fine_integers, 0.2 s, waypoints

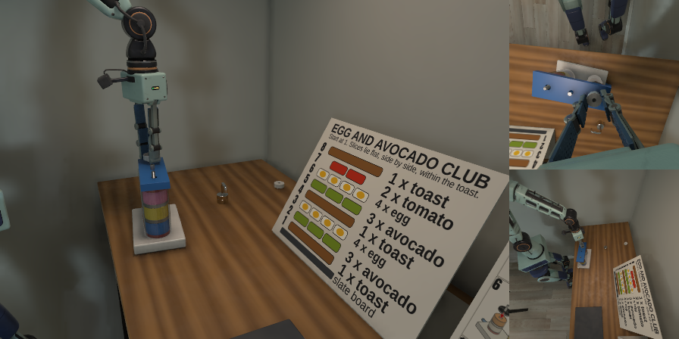R 401 -118 186, 0 0 -100, 2 100 0, 30. Base. Camera -56 -887 452, 68 65 -34, 69 -73 1
40051,-11815,18584,-306,-31368,-50,3028,0,0,0

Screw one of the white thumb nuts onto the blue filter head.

40054,-11843,18494,-187,-31380,-82,4248,-8,2,-1
